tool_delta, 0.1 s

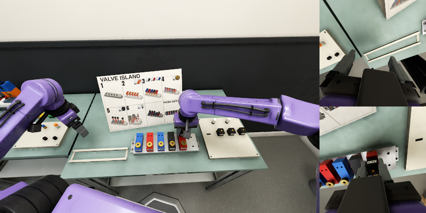R 108 520 296, 0 100 0, 100 0 3, 31. L -359 462 282, 0 100 0, 84 0 -54, 92. Base. Head 14 49. Camera 610, 0 75 66, 100 0 0

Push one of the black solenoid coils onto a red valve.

R500500503500500500469 L500500500
